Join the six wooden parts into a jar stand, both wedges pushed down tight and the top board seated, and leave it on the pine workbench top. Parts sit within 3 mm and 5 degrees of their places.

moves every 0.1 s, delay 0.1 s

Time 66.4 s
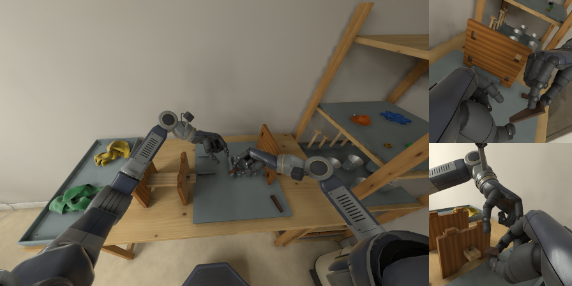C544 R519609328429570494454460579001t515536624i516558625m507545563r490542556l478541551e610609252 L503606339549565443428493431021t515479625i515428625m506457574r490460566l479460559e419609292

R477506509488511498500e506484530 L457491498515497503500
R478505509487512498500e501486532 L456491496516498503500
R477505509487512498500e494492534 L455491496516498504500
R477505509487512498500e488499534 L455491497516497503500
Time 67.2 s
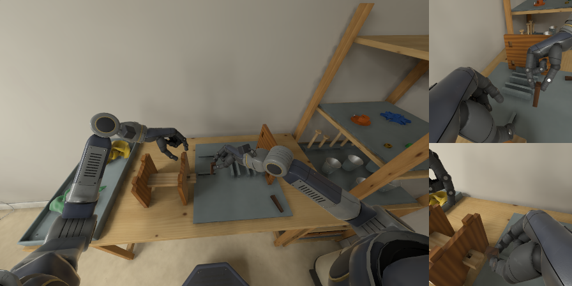C544 R500615337431572491483496598001t515536624i516558625m507545563r490542556l478541551e605605277 L467600340546587483434521428021t515479625i515428625m506457574r490460566l479460559e404613277

R478506510487512498500 L456491498516497503500e489503479
R478506509487512498500 L457491498516497503500e492504481
R478506509488512498500 L459491497515497503500
R479506509488512498500 L461491497515498503500
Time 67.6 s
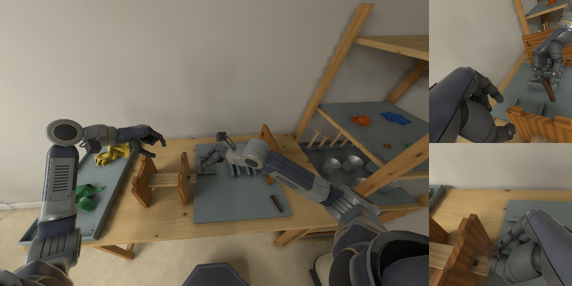C544 R490618342431572489501517599001t515536624i516558625m507545563r490542556l478541551e593604292 L447596341542590508437536432021t515479625i515428625m506457574r490460566l479460559e399615267

R481507507489510498500 L465493498513498503500
R483509503491508498500 L470495498511498503500
R487512499495505499500 L475496498509498502500
R492514496498503500500 L481496498507498501500
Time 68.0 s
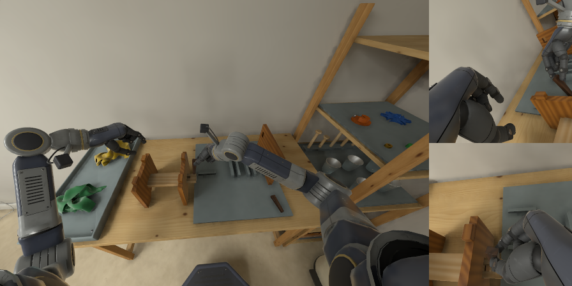C544 R481621345431572487517533593001t515536624i516558625m507545563r490542556l478541551e582603301 L430593341538588528437547438021t515479625i515428625m506457574r490460566l479460559e399617261

R497509495 L491497499504499501500
R500502497
L501499499
hold
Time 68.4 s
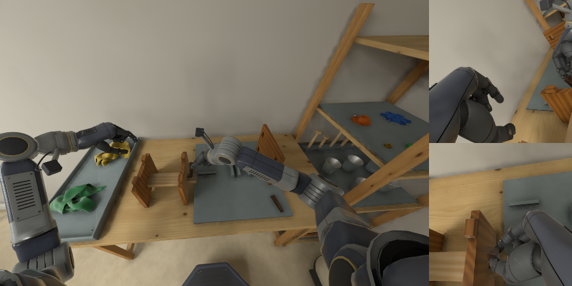C544 R478625344431571488520535592001t515536624i516558625m507545563r490542556l478541551e580605301 L425592341536586535438551440021t515479625i515428625m506457574r490460566l479460559e399617260

L501499499
hold
R502499499 L502499499
R503499500e502496501 L503499499
hold
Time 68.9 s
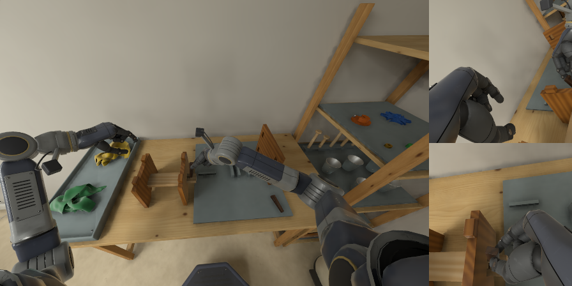C544 R479625345431571488519535592001t515536624i516558625m507545563r490542556l478541551e580604301 L425592341536586535438550440021t515479625i515428625m506457574r490460566l479460559e399617260

hold
hold
R495501497501498499500
R490502496502496499500
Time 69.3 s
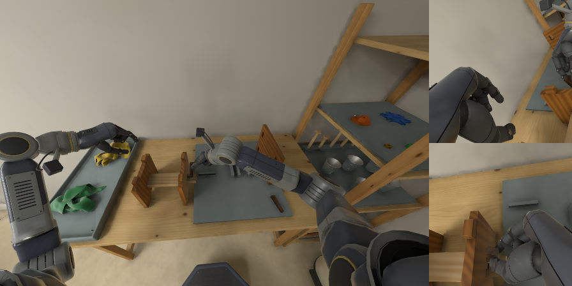C544 R478626344432572487519534592001t515536624i516558625m507545563r490542556l478541551e579604302 L425592341536586535438550440021t515479625i515428625m506457574r490460566l479460559e399617260

R491503497
R494504498
R498503500
R500503502
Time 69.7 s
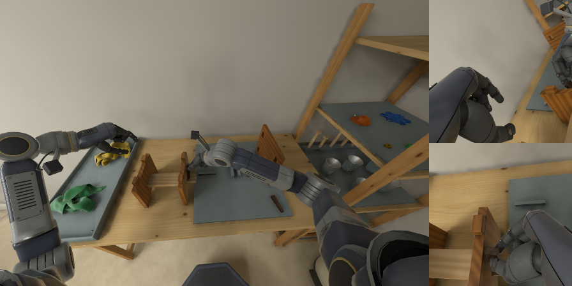C544 R475627344432572486517533593001t515536624i516558625m507545563r490542556l478541551e578604303 L425592341536586535438550440021t515479625i515428625m506457574r490460566l479460559e399617260

R501502504
R500502504501500500500
R500501500505500500500
R501500494510499500500
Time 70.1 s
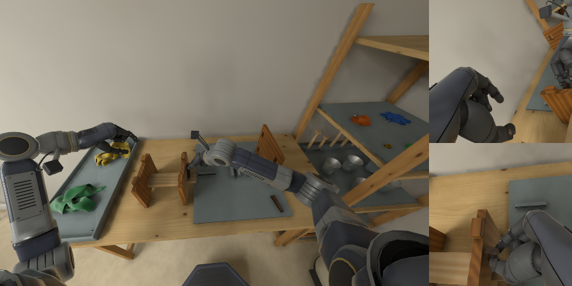C544 R474629346432573487517532593000t515536624i516558625m507545563r490542556l478541551e577604303 L425592341536586535438550440021t515479625i515428625m506457574r490460566l479460559e399617260

R501500491512500499500e505506494
R501501490513500499500e504507493
R500503489512500500500e503510491
R500505489510500500500 L501499499
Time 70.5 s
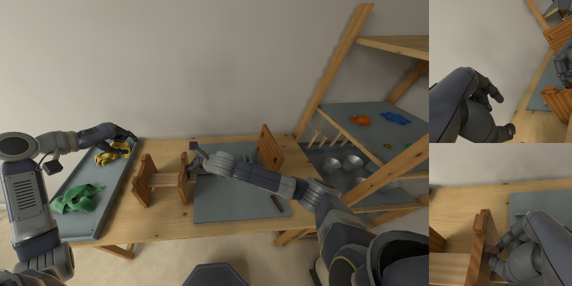C544 R475628343433574501516514598000t517536624i516558625m507545563r490542556l478541551e579607300 L425592341536586535438550440021t515479625i515428625m506457574r490460566l479460559e398617260

R499506492508500499500
R499505494506500499500
hold
R501501498501500500500
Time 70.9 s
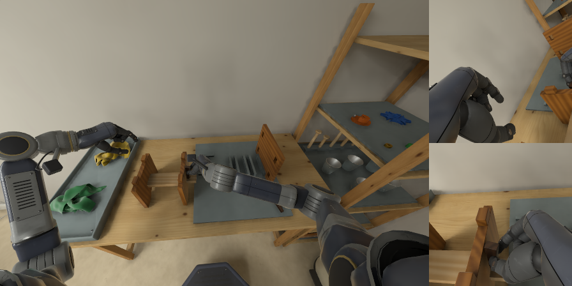C544 R474630341434574509516503599000t517536624i516557625m507545563r490542556l478541551e579611296 L425592341536586535438550440021t515479625i515428625m506457574r490460566l479460559e398617260

hold
Rt499512496i502489496r500501499
hold
R500497498
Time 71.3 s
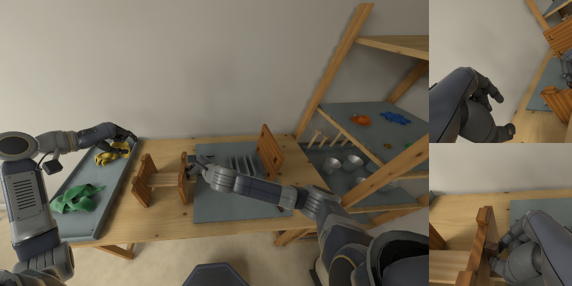C544 R474630341434574509516502599000t516537624i516557625m507545563r490543556l478541551e579611296 L425592341536586535438550440021t515479625i515428625m506457574r490460566l479460559e398617260

R500492498
R501488499
R502488499499499500500
R502493500497499501500
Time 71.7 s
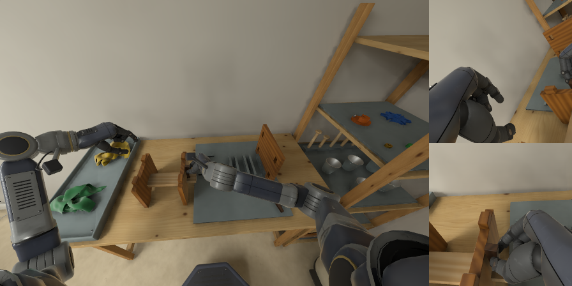C544 R474626340434574509516503599000t515537624i516557625m507545563r490543556l478541551e579610297 L425592341536586535438550440021t515479625i515428625m506457574r490460566l479460559e399617260

R503498501496499501500
R504500502496498501500e506494502
R504501502496498501500
R505502502495498501500
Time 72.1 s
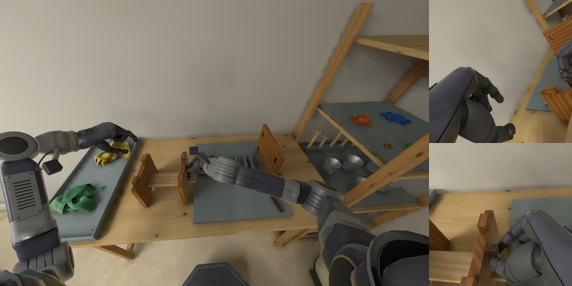C544 R475626341433574502513509599000t515537624i516557625m507545563r490543556l478541551e581608298 L425592341536586535438550440021t515479625i515428625m506457574r490460566l479460559e398617260

R505501502495498501500
R504501501496499501500
R504501501496499501500
R504501501496498501500
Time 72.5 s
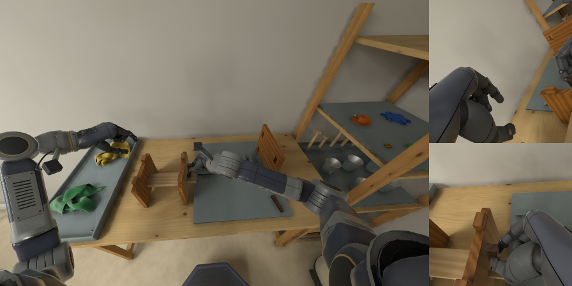C544 R477627342432573496511516598000t515537624i516557625m507545563r490543556l478541551e582607298 L425592341536586535438550440021t515479625i515428625m506457574r490460566l479460559e398617260

R504501502496498501500
R504501502495498501500
R504501501495499501500
R503501501496499501500
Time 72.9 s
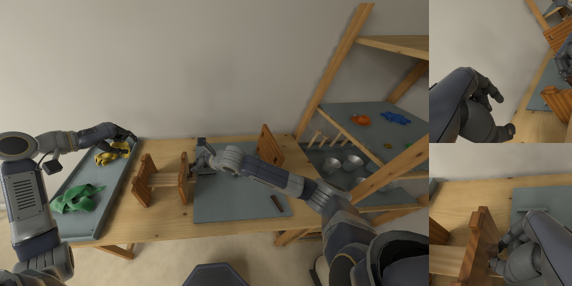C544 R478627343431571489508523597000t515537624i516557625m507545563r490543556l478541551e584606298 L425592341536586535438550440021t515479625i515428625m506457574r490460566l479460559e398617260

R503501501497498501500
R502500500498499500500
hold
hold
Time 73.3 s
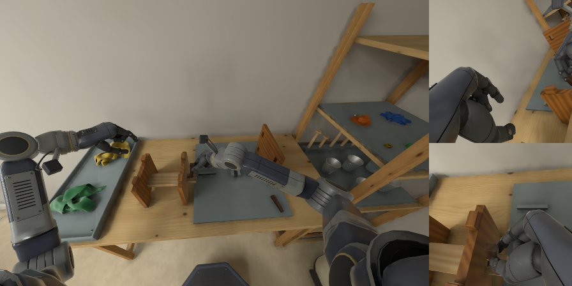C544 R479628343430570485506527596000t515537624i516557625m507545563r490543556l478541551e585605298 L425592341536586535438550440021t515479625i515428625m506457574r490460566l479460559e398617260

hold
R496501501497500499500
R490502502494500499500e489491513
R490503500495500499500
R494503499
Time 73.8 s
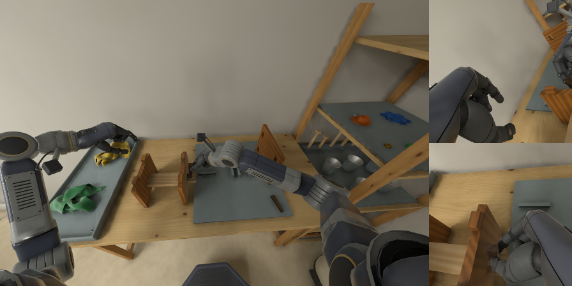C544 R476628344431570481507532595000t515537624i516557625m507545563r490543556l478541551e582604301 L425592341536586535438550440021t515479625i515428625m506457574r490460566l479460559e398617260

R497503499
R499503500
R500503504t502512496
R500503507501500500500
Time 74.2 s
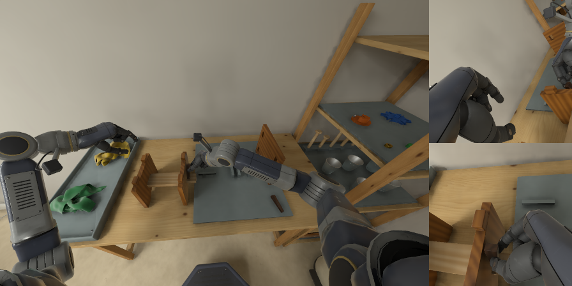C544 R474630344431570480507533594000t515537624i516557625m507545563r490543556l478541551e580603302 L425592341536586535438550440021t515479625i515428625m506457574r490460566l479460559e398617260

R501501503505500500500
R501500496510500500500
R501500491512500500500
R501500489513500500500
